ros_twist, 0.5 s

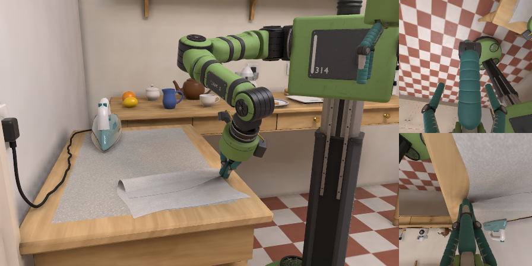R 409 -197 22, -32 -42 -85, 95 -15 -28, 2. L 485 121 275, 0 0 -100, 0 -100 0, 102. Camera 1079 130 328, -83 -50 -26, -52 85 1

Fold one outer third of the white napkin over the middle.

right_twist: {linear: {x: -0.001, y: 0.000, z: 0.004}, angular: {x: 0.01, y: -0.02, z: 0.00}}
right_gripper: {position: 0.020}
left_twist: {linear: {x: 0.000, y: 0.001, z: 0.000}, angular: {x: 0.00, y: 0.00, z: 0.00}}
left_gripper: {position: 0.102}
